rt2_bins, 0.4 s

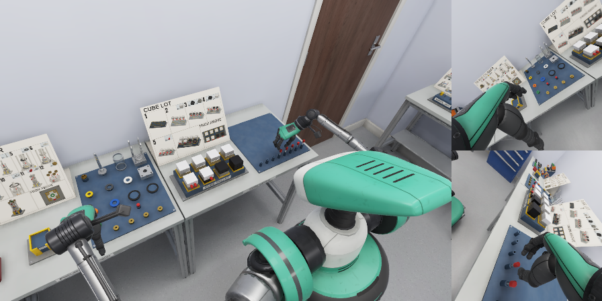R 546 -307 92, 12 -2 -99, 24 97 1, 25, tips 15 27 124, 24 67 125, 6 67 125, -10 40 66, -21 40 59. L 369 565 332, -1 0 -100, -100 1 1, 96, tips 15 12 123, 21 -106 124, 4 -106 125, -13 -107 122, -28 -104 102. Base. Camera -69 468 1017, 57 -39 -72, -52 -85 6

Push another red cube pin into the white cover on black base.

0 128 127 127 128 128 128 188 128 128 128 128 128 128 128 128 128 128 128 128 128 128 128 128 128 128 128 128 128 0 128 128 128 128 128 128 128 128 128 128 128 128 128 128 128 128 128 128
